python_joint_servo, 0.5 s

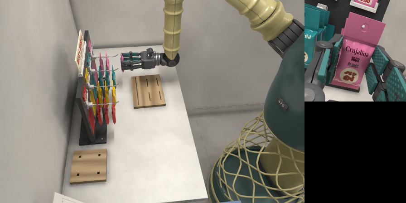R joints 130 24 -20 127 -21 91 1, 695 -511 164, 98 -18 -1, -19 -98 -1, 46. Torso joints 605. Base. Camera 836 439 951, -19 -63 -75, -96 28 0
arm.servo_j([2.268, 0.426, -0.354, 2.219, -0.360, 1.590, 0.014])
arm.gripper.move(0.046)
torso.move(0.605)
base.move(0.000, 0.000, 0.000)

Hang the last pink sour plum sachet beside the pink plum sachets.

arm.servo_j([2.240, 0.423, -0.326, 2.147, -0.342, 1.542, 0.023])
arm.gripper.move(0.045)
